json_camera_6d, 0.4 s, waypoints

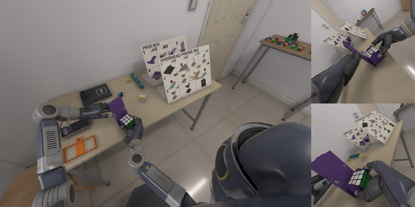R -155 112 648, -72 -27 64, 66 -57 49, 58, tips 16 15 124, 24 88 126, 7 87 125, -10 43 56, -22 42 51. L -289 95 625, 13 56 82, -76 58 -28, 29, tips 55 -104 74, 26 -143 97, 4 -154 102, -18 -145 97, -40 -123 85. Base. Camera 603, 0 -66 -75
{"right": {"position": [-0.155, 0.112, 0.648], "rotation": [-0.232, -0.775, -0.588, 0.659, -0.570, 0.491], "gripper": 0.058, "thumb": [0.016, 0.015, 0.124], "index": [0.024, 0.088, 0.126], "middle": [0.007, 0.087, 0.125], "ring": [-0.010, 0.043, 0.056], "little": [-0.022, 0.042, 0.051]}, "left": {"position": [-0.289, 0.095, 0.625], "rotation": [0.633, 0.585, -0.507, -0.763, 0.584, -0.278], "gripper": 0.029, "thumb": [0.055, -0.104, 0.074], "index": [0.026, -0.143, 0.097], "middle": [0.004, -0.154, 0.102], "ring": [-0.018, -0.145, 0.097], "little": [-0.040, -0.123, 0.085]}, "base": [0.000, 0.000, 0.000]}

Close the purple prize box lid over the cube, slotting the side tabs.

{"right": {"position": [-0.154, 0.113, 0.650], "rotation": [-0.229, -0.780, -0.582, 0.661, -0.564, 0.495], "gripper": 0.043, "thumb": [0.015, 0.029, 0.122], "index": [0.024, 0.085, 0.126], "middle": [0.006, 0.073, 0.123], "ring": [-0.010, 0.043, 0.056], "little": [-0.021, 0.042, 0.051]}, "left": {"position": [-0.250, 0.126, 0.610], "rotation": [0.630, 0.588, -0.508, -0.770, 0.557, -0.311], "gripper": 0.030, "thumb": [0.055, -0.104, 0.074], "index": [0.027, -0.144, 0.097], "middle": [0.004, -0.153, 0.102], "ring": [-0.018, -0.144, 0.097], "little": [-0.039, -0.122, 0.086]}, "base": [0.000, 0.000, 0.000]}
